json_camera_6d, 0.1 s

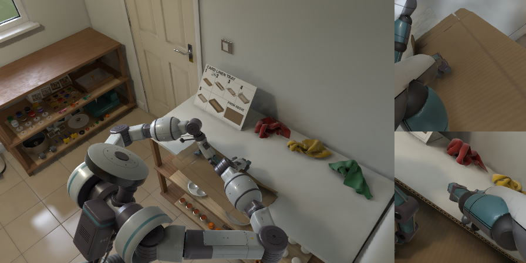R 229 249 1826, 12 66 75, 69 -59 41, 0, tips 83 118 99, 33 101 129, 7 108 138. L 63 195 1922, 8 70 71, -68 -48 56, 119, tips 21 45 129, 30 -160 130, 7 -162 130. Base. Camera 2293, -6 -71 -71
{"right": {"position": [0.229, 0.249, 1.826], "rotation": [-0.715, -0.466, 0.521, 0.690, -0.594, 0.414], "gripper": 0.000, "thumb": [0.083, 0.118, 0.099], "index": [0.033, 0.101, 0.129], "middle": [0.007, 0.108, 0.138]}, "left": {"position": [0.063, 0.195, 1.922], "rotation": [-0.732, 0.523, -0.437, -0.677, -0.481, 0.557], "gripper": 0.119, "thumb": [0.021, 0.045, 0.129], "index": [0.030, -0.160, 0.130], "middle": [0.007, -0.162, 0.130]}, "base": [0.000, 0.000, 0.000]}

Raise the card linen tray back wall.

{"right": {"position": [0.226, 0.258, 1.832], "rotation": [-0.722, -0.457, 0.520, 0.684, -0.585, 0.436], "gripper": 0.000, "thumb": [0.084, 0.117, 0.099], "index": [0.033, 0.090, 0.128], "middle": [0.007, 0.098, 0.137]}, "left": {"position": [0.063, 0.209, 1.940], "rotation": [-0.724, 0.516, -0.459, -0.689, -0.500, 0.525], "gripper": 0.119, "thumb": [0.020, 0.036, 0.136], "index": [0.030, -0.159, 0.130], "middle": [0.003, -0.134, 0.141]}, "base": [0.000, 0.000, 0.000]}
